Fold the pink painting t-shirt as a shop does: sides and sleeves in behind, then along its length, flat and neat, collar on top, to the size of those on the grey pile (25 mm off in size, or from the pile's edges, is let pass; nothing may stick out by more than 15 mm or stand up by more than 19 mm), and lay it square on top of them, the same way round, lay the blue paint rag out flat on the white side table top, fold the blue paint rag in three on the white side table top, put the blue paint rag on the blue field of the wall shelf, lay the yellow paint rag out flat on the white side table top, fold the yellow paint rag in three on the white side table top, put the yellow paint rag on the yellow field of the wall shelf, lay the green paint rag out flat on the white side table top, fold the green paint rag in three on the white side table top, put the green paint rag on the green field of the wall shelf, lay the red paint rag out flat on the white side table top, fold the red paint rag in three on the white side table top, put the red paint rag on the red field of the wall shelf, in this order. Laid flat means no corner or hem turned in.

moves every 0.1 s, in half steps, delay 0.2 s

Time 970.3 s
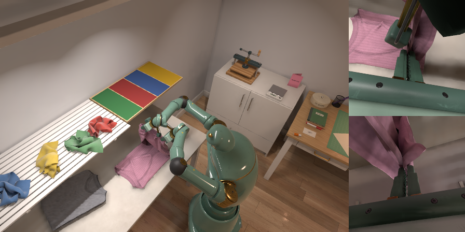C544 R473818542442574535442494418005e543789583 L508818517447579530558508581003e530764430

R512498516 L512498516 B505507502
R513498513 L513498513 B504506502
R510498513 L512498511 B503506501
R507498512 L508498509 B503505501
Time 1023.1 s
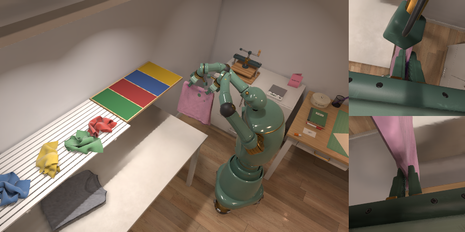C544 R555790633464590524444500417007e625769664 L588787609462588527558500581007e604747523

hold
hold
hold
hold
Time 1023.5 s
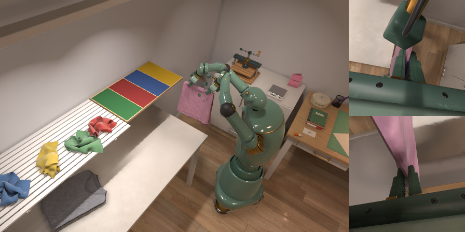C544 R555790633464590524444500417007e625769664 L588787609462588527558500581007e604747523

hold
R502500499 L502500499
R502510499 L502510499
R501524502 L503522501
R501540502 L501540502
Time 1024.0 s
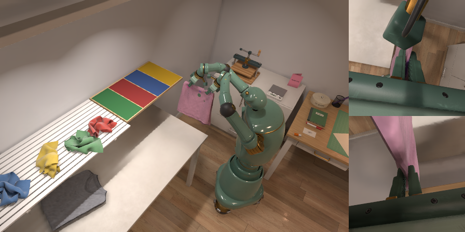C544 R555790633464590524444500417007e625769664 L588788609462588527558500581007e604747523

R501550502 L501554502
R503556501 L503560501
R503556501500502500500 L504560502
R504556502 L504560502
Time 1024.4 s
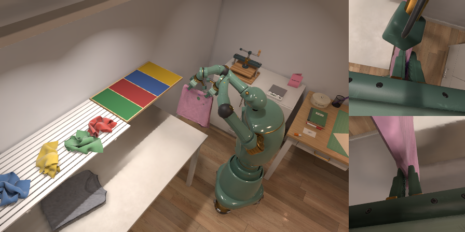C544 R555802633464590525444500417007e624776667 L588800610462588527558500581007e601751523

R504558502 L504560502500502500500
R503558501 L503560501
R504556500 L502558499
R504556500 L503558498498500501500
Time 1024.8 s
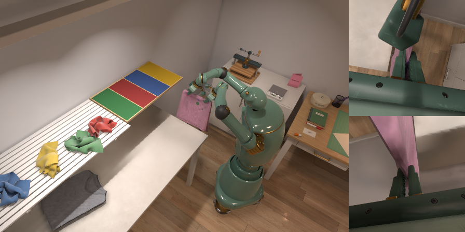C544 R556815634464590525443500418007e624783670 L588813611462588528559500581007e597756525

R503558501 L504560500
R500558500500502500500 L503560501
R502558499 L503558501
R502558499 L503558498503500501500
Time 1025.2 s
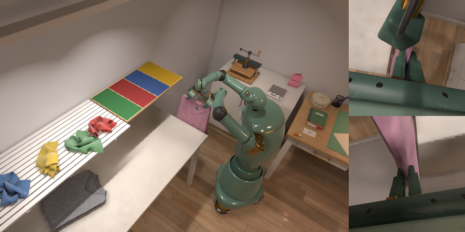C544 R556826634465590525442500418007e624789672 L589825611462588527559500581007e595760527

R500558500502500499500 L501558497
R499560498503500498500 L501560497503502498500
R500560496 L498558497
R500562496503500498500 L497558495502500496500
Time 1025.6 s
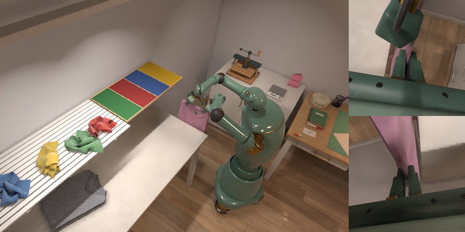C544 R556839634466590526442502419007e624797673 L589838611462588528559499581007e593766529

R499558498503500498500 L497558495503500498500
R498558497503500498500 L497558495503500498500
R499558494503498498500 L496556493505500497500
R496550486505500497500 L493550488505500497500
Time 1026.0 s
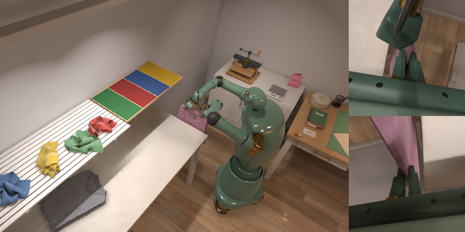C544 R555853633468590528442505419007e622804671 L588852610464588530559496581007e589774529

R491540478505502497500 L489544479505502497500
R484528470507502496500 L482534467506502494500
R478522464507502496500 L475524459507502493500
R472514459507502496500 L470518455507502496500
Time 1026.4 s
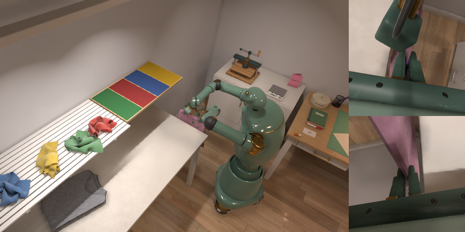C544 R554864630470590532441509419007e619810667 L585863606467588534559492580007e585782527

R469510454505502497500 L469514454505502497500
R467504455 L470510452505502497500
R466502453502500499500 L468506452503502498500
R468500452503502498500 L467504450501502497500
